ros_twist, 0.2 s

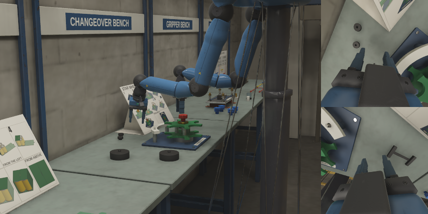R 457 -55 123, 0 1 -100, 74 -67 -1, 46. L 562 222 106, 25 -16 -96, -81 -58 -12, 55. Base. Camera -786 2050 571, 54 -82 -17, -84 -55 -1

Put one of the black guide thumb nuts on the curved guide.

right_twist: {linear: {x: 0.000, y: -0.019, z: -0.003}, angular: {x: 0.01, y: 0.00, z: -0.05}}
right_gripper: {position: 0.046}
left_twist: {linear: {x: 0.216, y: -0.018, z: -0.053}, angular: {x: -0.33, y: -0.10, z: 0.63}}
left_gripper: {position: 0.055}
cmd_vel: {linear: {x: 0.000, y: 0.000}, angular: {z: 0.00}}
